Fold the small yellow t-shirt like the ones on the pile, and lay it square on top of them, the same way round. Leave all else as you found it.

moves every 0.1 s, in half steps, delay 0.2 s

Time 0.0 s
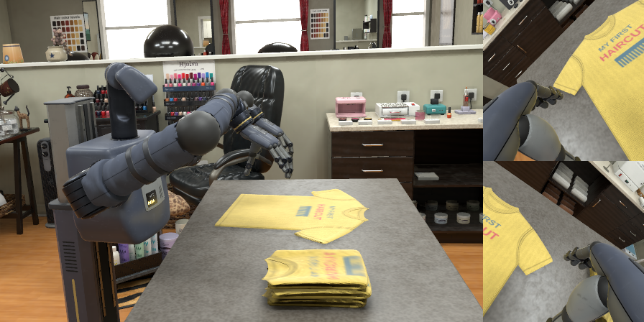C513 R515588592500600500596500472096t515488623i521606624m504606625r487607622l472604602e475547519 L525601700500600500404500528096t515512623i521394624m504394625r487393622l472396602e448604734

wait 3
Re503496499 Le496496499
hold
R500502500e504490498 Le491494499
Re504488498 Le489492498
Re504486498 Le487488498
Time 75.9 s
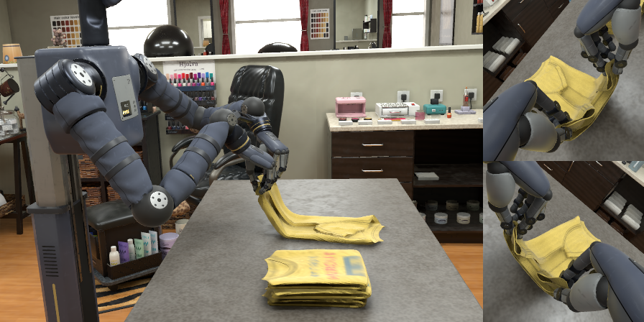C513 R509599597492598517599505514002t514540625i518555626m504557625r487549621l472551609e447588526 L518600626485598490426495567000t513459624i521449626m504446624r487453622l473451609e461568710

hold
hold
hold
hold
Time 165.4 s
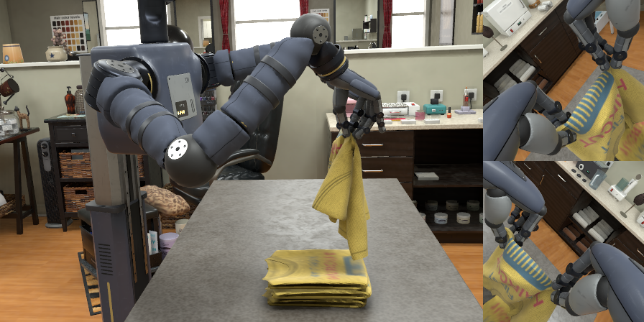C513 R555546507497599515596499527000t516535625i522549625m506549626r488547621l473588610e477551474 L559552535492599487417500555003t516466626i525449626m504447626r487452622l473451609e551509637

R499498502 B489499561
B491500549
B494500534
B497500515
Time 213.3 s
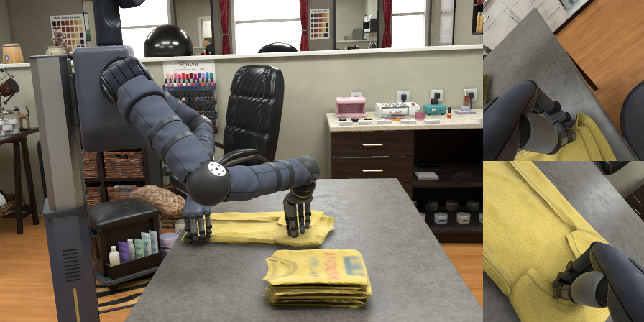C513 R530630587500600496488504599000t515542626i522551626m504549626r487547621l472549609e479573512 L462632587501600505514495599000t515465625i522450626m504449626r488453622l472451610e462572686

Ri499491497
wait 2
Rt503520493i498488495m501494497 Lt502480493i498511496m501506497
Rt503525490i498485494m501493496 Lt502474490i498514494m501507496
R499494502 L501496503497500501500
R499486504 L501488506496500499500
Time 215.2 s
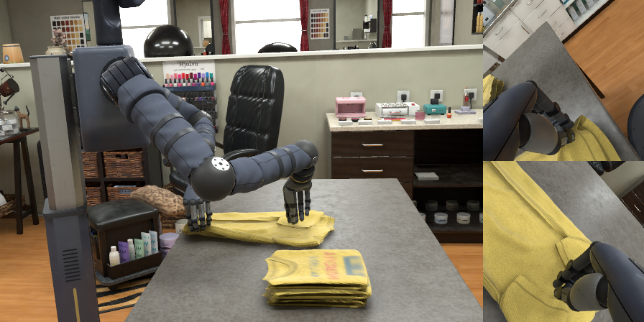C513 R530622590500600493490507599000t514543624i521552626m504550625r487551621l472553609e482570512 L462624589500600497514503599000t514465625i520450625m504450626r488453622l472451610e462569693

Rt502505498i499496498m500499499
Rt502507498m500498499
Rt503513496i500494498m500497499
Rt503513496
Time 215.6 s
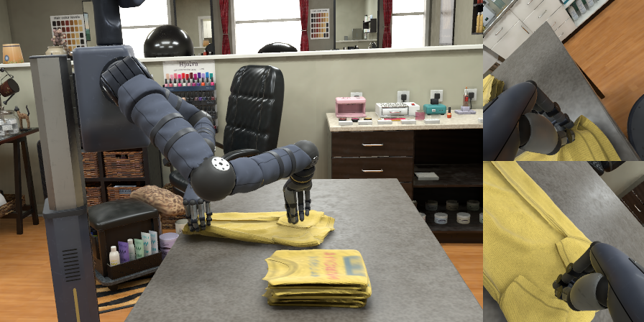C513 R531622590500600493490507599000t513543624i521550625m504550625r487551621l472553609e482570512 L462624589500600497514503599000t514465625i520450625m504450626r488453622l472451610e462569693

Rt502507498i500497499m500499500
Rt502502499i499499499m500500499
Rt502500500i499500500m501500500
Rt502505498i499498499m501499499
Rt503513496i499494498m500497499
Rt502513495i499493497
Rt503512496
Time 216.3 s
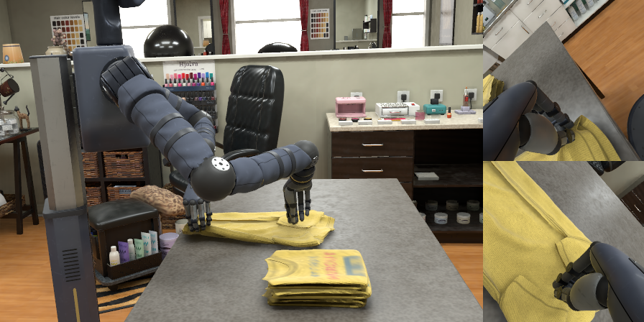C513 R531622590500600493490507599000t514542625i521551626m504550625r487551621l472553609e482570512 L462624589500600497514503599000t514465625i520450625m504450626r488453622l472451610e462569693

Rt503509497i500495498
Rt503512496i499492497m501497498
Ri499492497
hold
hold
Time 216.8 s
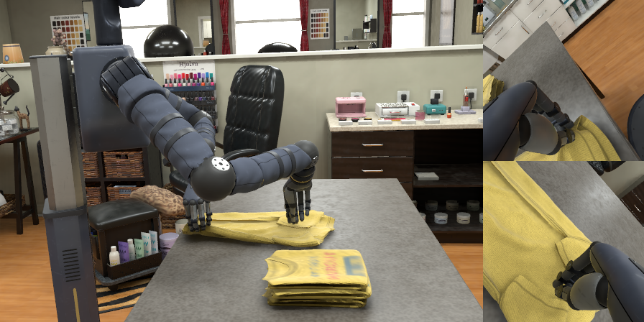C513 R531622590500600493490507599000t514544624i521551626m503550625r487551621l472553609e482570512 L462624589500600497514503599000t514465625i520450625m504450626r488453622l472451610e462569693

Rt503512495m500496498
hold
hold
Rt503512495i499491496
Rt503513495
Rt503514494i499490496
Rt503516494i499489496m501495498
hold
Rt503514495i499490496
Rt503509496i499492497m500496498
Rt503508497i499493497m500497498
Rt503510496i499492497m500496498
Rt503513495i499491496
Rt503514494i499490496m501496498
Rt503514495
Rt503515494m501495498
Ri500489496
Rt503513494i500490496
Rt503511496i499491497m500496498
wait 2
Rt502508497i499493497m500497498
Rt502507497
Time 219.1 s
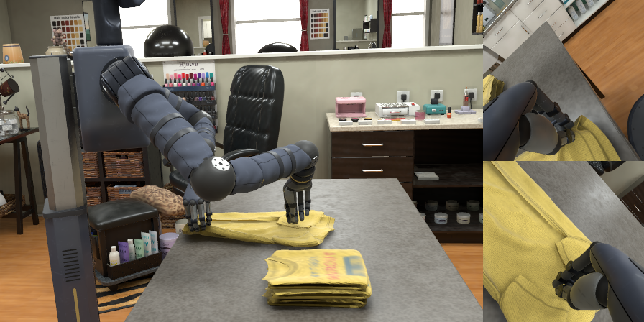C513 R531622590500600493490507599000t514546624i521552626m504551626r487551621l472553609e482570512 L462624589500600497514503599000t514465625i520450625m504450626r488453622l472451610e462569693

Rt502509497
Rt503514494i499490496m501496498
Rt503515494m501495498
hold
Ri498490496
Rt503513495i498491496m501496497
Rt503512495
Rt503514494i498490496
Rt503518492i498487495m500494497
Rt504518492
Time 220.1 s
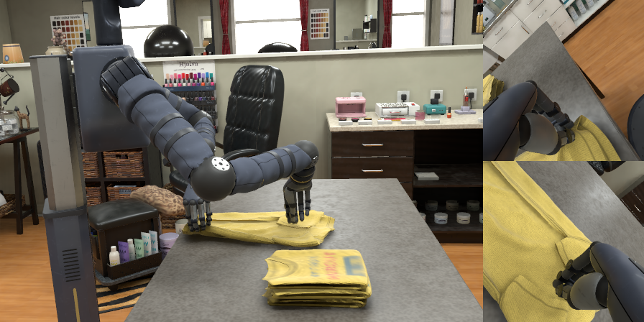C513 R531622590500600493490507599000t514547623i521553626m504551625r487551621l472553609e482570512 L462624589500600497514503599000t514465625i520450625m504450626r488453622l472451610e462569693

R498502499t503511495i500492496m500498498r500504501l500504500
R498504496503500499500t503494500i501505500m500508501r500508500l499508500
R497506493507500500500t502480502i500516500m500513501r500517500l500514500
R497510491507500500500t501477502i500515500m500517500r500513500l500516500
R498512492507498500500t500483501i500512500r500509500l501511500
R497514493508498503500r500505500l501506500
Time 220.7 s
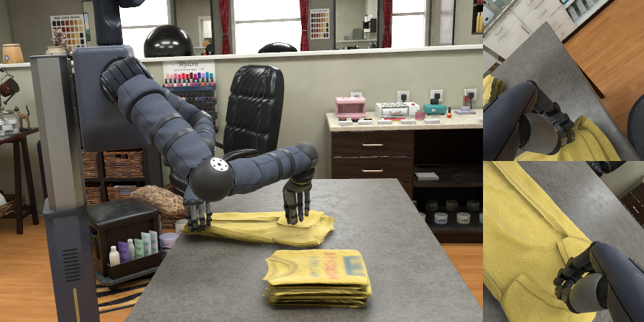C513 R530622589500600495490505599000t514544623i521555626m504556625r487557622l472559609e481570511 L462624589500600497514503599000t514465625i520450625m504450626r488453622l472451610e462569693

R498516496508498503500
R499516497507498500500r500502500e495500497
R501518498506500499500
R501520498
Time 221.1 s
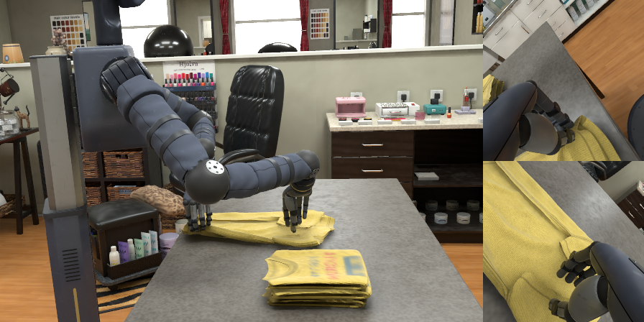C513 R530626588499600501489499599032t515524624i521570626m504570625r487570622l473573610e479571510 L462624589500600497514503599000t514465625i520450625m504450626r488453622l472451610e462569693

R500520500
R500516500
R500510500
hold
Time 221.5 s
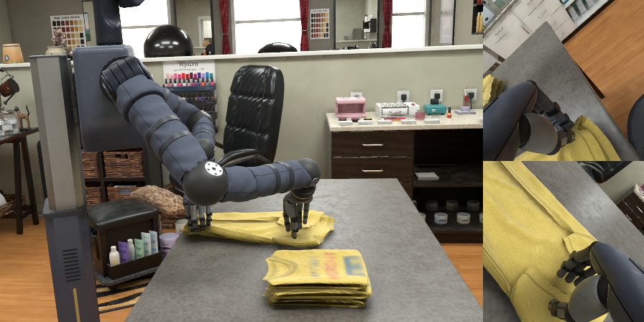C513 R530630587499600504489496599032t515523624i521570626m504570625r487571622l473573610e478572510 L462624589500600497514503599000t514465625i520450625m504450626r488453622l472451610e462569693

hold
R499502497t500503500i500496499m500498500r500497500l500498500
R501502496t500505500i500493499m500495500r500495500l500496500
R502500494t500505500i500494500r500495500
R500500493t500505500i500496500m500495500r500495500l500495500
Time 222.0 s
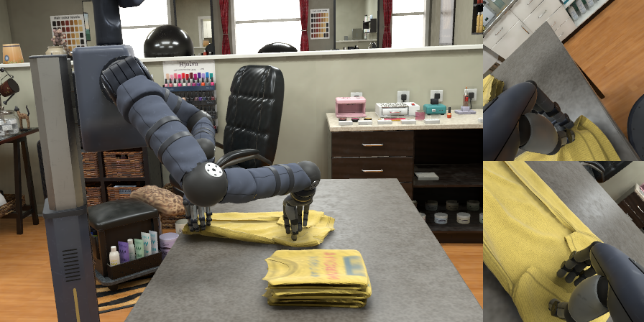C513 R530631587500600504489496599031t515524624i521569626m504570625r487570622l473573610e478573511 L462624589500600497514503599000t514465625i520450625m504450626r488453622l472451610e462569693

R499500494t500505500i500496500m500495500r500495500l500495500
R501500496t500504500i500495500m500495500r500495500l500494500
R501500496t500505500m500495500r500494500l500494500
R499500494t500505500i500495500m500495500r500494500l500494500
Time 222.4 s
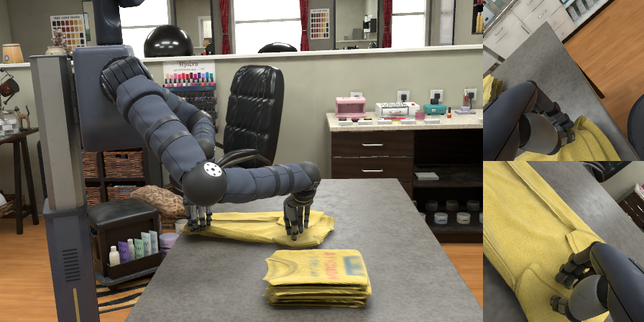C513 R530631586500600503489497599018t515530624i521562625m504563625r487564622l472566610e477572510 L462624589500600497514503599000t514465625i520450625m504450626r488453622l472451610e462569693

R499500494t500505500i500495500m500495500r500494500l500494500
R499500494t500505500i500495500m500495500r500494500l500494500
Rt500505500i500494500m500495500r500494500l500494499
Rt500506500i500494500m500494500r500494500l500494499
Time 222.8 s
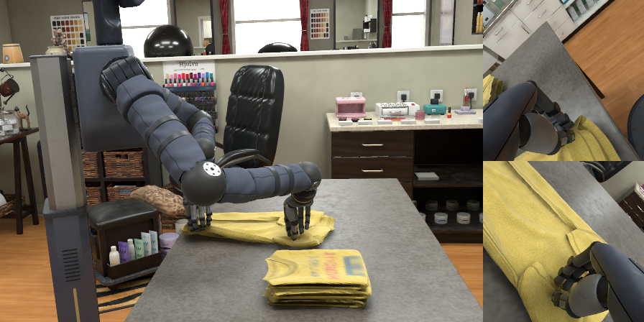C513 R530631585500600504489496599007t515535625i521556626m504557625r487556622l472559610e477572509 L462624589500600497514503599000t514465625i520450625m504450626r488453622l472451610e462569693

Rt500506500i500493499m500494500r500495500l500494500
Rt500508499m500493499
Rt500506499i499496499m500498499l501498500
Rt501510496i499494498m501497498
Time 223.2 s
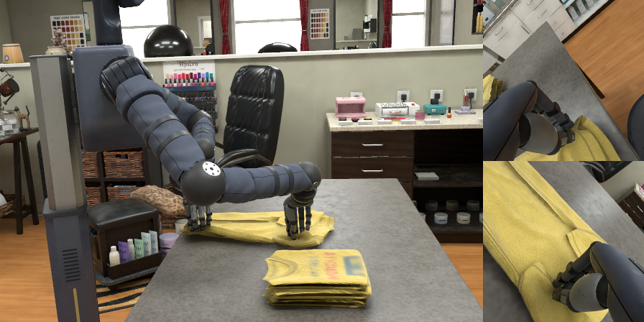C513 R530631584500600504489496599000t515538626i522551626m504552626r487549622l472551609e477572509 L462624589500600497514503599000t514465625i520450625m504450626r488453622l472451610e462569693

Rt501514495i499491497m501496498
Rt502515495
hold
R500502500
